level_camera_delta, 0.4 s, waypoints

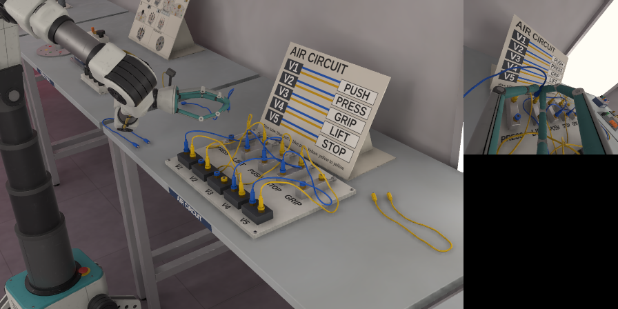R -69 745 1684, 99 15 0, 2 -8 -100, 4, tips 0 -10 198, 5 6 197, -2 7 197. Base. Camera 902, -3 48 88, 100 7 0

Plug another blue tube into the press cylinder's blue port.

R499554499500506499510t500519493i481487490m516485491 B500500500
